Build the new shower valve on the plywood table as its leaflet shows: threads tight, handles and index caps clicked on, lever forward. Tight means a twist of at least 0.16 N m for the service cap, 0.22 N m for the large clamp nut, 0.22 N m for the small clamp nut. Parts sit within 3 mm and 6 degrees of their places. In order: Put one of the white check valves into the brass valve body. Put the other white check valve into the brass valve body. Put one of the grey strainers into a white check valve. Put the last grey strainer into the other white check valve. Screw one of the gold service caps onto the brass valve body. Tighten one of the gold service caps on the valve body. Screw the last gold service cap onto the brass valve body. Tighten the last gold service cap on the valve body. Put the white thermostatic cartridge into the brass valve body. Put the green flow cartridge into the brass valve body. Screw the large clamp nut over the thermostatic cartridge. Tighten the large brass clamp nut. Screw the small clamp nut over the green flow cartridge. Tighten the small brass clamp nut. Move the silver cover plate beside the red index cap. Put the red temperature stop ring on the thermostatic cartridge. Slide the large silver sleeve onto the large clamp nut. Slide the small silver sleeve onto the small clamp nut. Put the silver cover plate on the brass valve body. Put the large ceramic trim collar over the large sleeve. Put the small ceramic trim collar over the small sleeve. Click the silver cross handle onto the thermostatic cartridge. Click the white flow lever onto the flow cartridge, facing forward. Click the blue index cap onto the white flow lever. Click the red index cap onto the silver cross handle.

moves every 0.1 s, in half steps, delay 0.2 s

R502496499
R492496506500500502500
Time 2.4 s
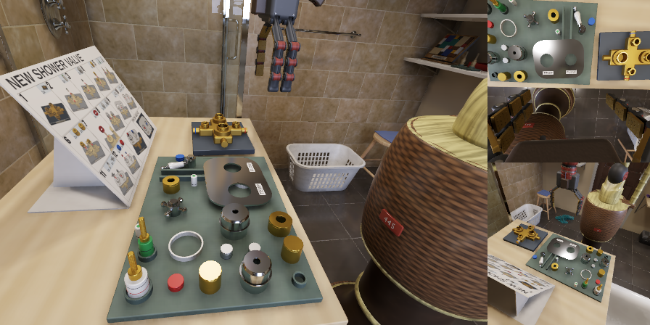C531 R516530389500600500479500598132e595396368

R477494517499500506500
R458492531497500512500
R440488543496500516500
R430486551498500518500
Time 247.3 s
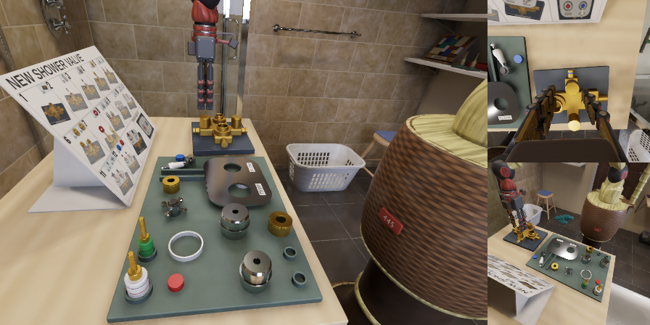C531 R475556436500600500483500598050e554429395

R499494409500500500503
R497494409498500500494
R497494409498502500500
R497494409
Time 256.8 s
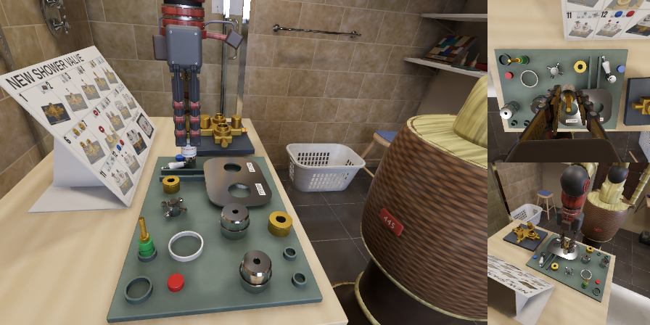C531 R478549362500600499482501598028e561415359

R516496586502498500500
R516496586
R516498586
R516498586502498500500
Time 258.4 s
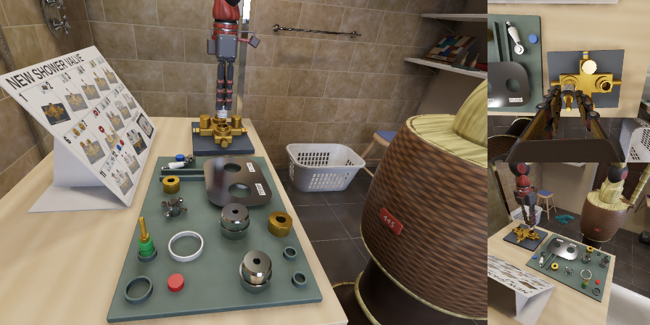C531 R489557432500600499479501598028e562422394

hold
R502494499
hold
hold
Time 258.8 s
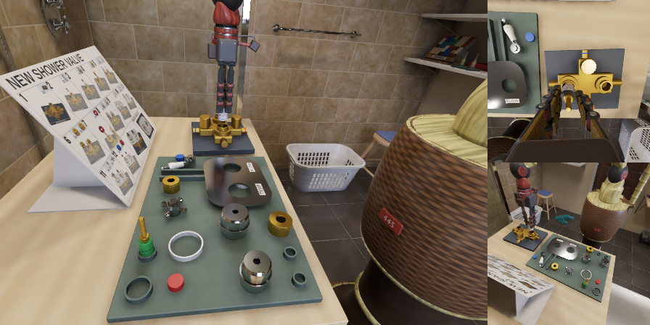C531 R490557432500600500479500598028e562422394

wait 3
R503496497
R503496495
hold
hold
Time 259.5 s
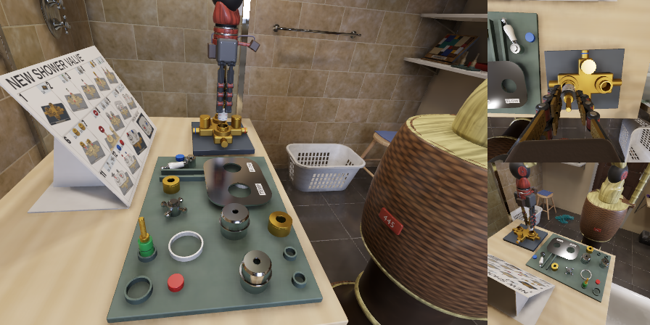C531 R489557432500600500480500598028e562422394

hold
R502498499
R502500499
R504504499
R506508501
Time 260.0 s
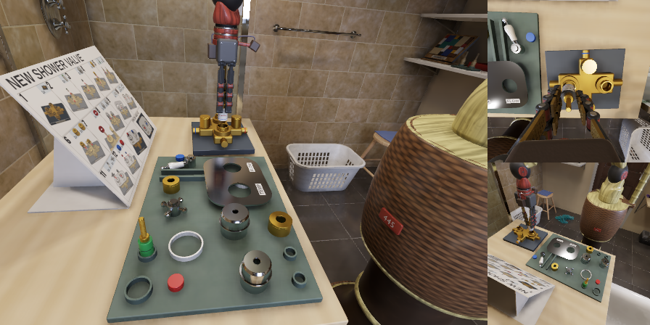C531 R490558432500600500480500598028e562422394

R506510501
R504508499
R502506499
R502504499
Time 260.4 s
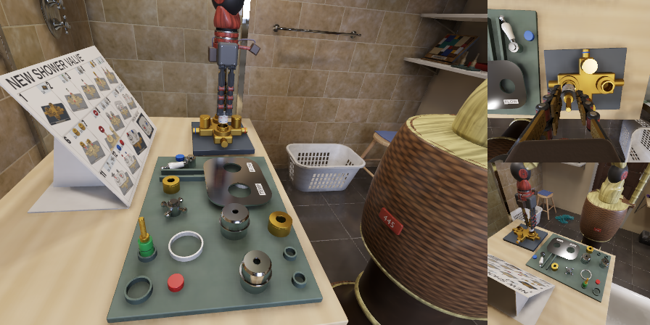C531 R490560432500600500480500598028e562424395

hold
hold
R502496499
hold
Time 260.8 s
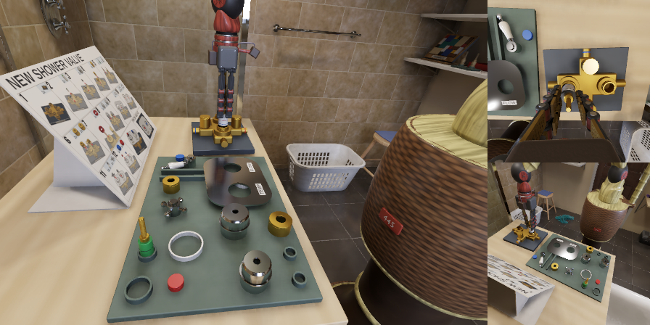C531 R490562432500600500480500598028e561424395

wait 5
R504498499
R504502499
R502504499
R502502499
R502502499
